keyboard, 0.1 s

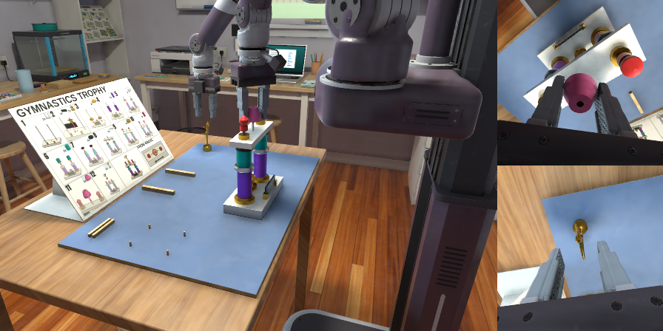R -146 326 1186, 0 100 0, 94 0 -33, 44. L 11 235 841, 0 100 0, -90 0 -43, 41. Base. Camera 471, 0 40 92, 100 0 0

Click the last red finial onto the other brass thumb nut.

L> f6 x10
